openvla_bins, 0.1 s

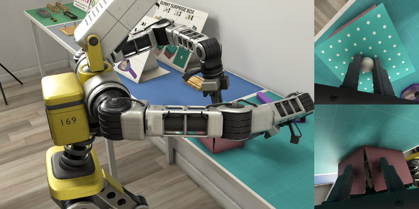R 288 97 1212, -67 46 58, -38 46 -80, 45. L 201 17 1210, 21 89 39, 38 -45 81, 20. Base. Camera 713, -5 -88 -47

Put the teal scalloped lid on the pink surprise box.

128 128 128 128 128 128 101 128 128 128 128 128 129 29 128 128 128
